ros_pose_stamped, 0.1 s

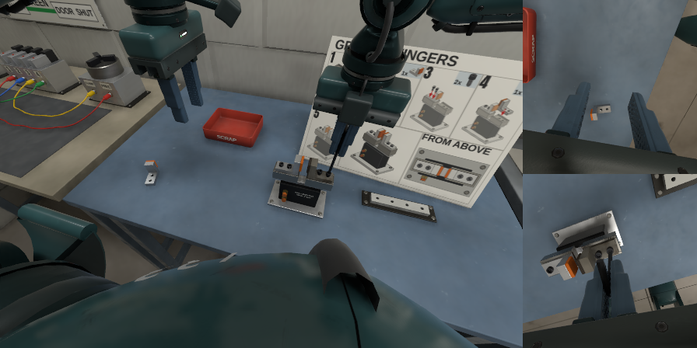R 400 -27 1032, 0 0 -100, -12 -99 0, 5. L 366 231 1085, 0 0 -100, -100 0 0, 42. Base. Head 17 50. Camera 103 23 1279, 62 19 -76, 29 -96 0
right_pose: {position: {x: 0.3997, y: -0.0273, z: 1.0319}, orientation: {x: -0.998, y: 0.060, z: 0.000, w: 0.001}}
right_gripper: {position: 0.0046}
left_pose: {position: {x: 0.3663, y: 0.2309, z: 1.0846}, orientation: {x: 0.706, y: -0.708, z: -0.002, w: 0.001}}
left_gripper: {position: 0.0416}
base: {forward: 0.0000, left: 0.0000, turn_left: 0.000}
head: {pan: 0.297, tilt: 0.870}

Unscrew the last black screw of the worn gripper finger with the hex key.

right_pose: {position: {x: 0.3991, y: -0.0286, z: 1.0309}, orientation: {x: -0.950, y: 0.312, z: 0.000, w: 0.001}}
right_gripper: {position: 0.0000}
left_pose: {position: {x: 0.3665, y: 0.2304, z: 1.0846}, orientation: {x: 0.706, y: -0.708, z: -0.002, w: 0.001}}
